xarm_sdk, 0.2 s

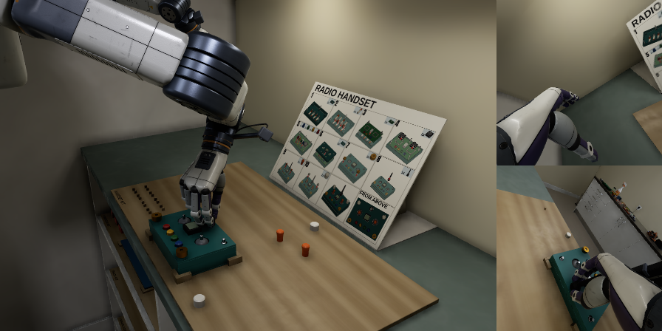R 389 -271 68, 0 0 -100, -88 -48 0, 13, tips 14 31 125, 24 60 126, 7 59 126, -10 40 66, -21 40 59. L 664 167 268, 0 0 -100, -100 1 0, 96, tips 15 12 123, 21 -106 124, 4 -106 125, -13 -106 122, -28 -104 102. Base. Camera 21 -934 509, 53 75 -39, 82 -58 0
right.set_servo_cartesian([388.7, -270.8, 68.3, 179.8, 0.0, -61.2])
right.set_gripper_position(116)
right.move_thumb(14.1, 31.4, 124.8)
right.move_index(24.3, 59.7, 125.8)
right.move_middle(6.9, 59.4, 126.2)
right.move_ring(-10.2, 40.1, 65.7)
right.move_little(-21.1, 39.6, 59.0)
left.set_servo_cartesian([664.1, 167.1, 268.5, -179.8, 0.1, -90.5])
left.set_gripper_position(850)
left.move_thumb(15.0, 12.1, 123.1)
left.move_index(21.1, -105.7, 124.2)
left.move_middle(4.0, -106.2, 125.3)
left.move_ring(-12.6, -105.9, 121.6)
left.move_little(-28.2, -104.4, 102.2)
base.move(0.0, 0.0, 0.0)

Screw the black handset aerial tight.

right.set_servo_cartesian([388.8, -270.8, 68.3, 180.3, 0.1, -86.5])
right.set_gripper_position(0)
right.move_thumb(16.1, 41.5, 121.8)
right.move_index(23.4, 53.7, 124.0)
right.move_middle(5.9, 56.9, 123.9)
right.move_ring(-10.2, 40.1, 63.7)
right.move_little(-21.1, 39.6, 57.0)
left.set_servo_cartesian([664.3, 167.1, 268.4, -179.8, 0.1, -90.5])
left.move_thumb(15.0, 12.0, 123.1)
base.move(0.0, 0.2, 0.0)
